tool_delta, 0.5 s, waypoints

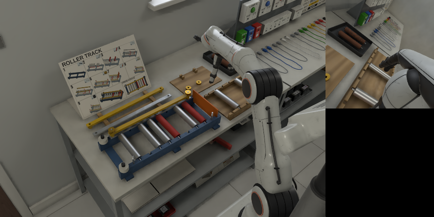R 300 929 1200, 0 100 0, 78 0 62, 136, tips 21 -16 175, 34 148 177, 9 148 178, -14 57 94, -31 55 85. Base. Camera 1106, 0 70 72, 100 0 0

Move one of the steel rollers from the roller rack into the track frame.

R491499521497500500474t500518501i500483501m500483500r500500500l500499499 B500500500
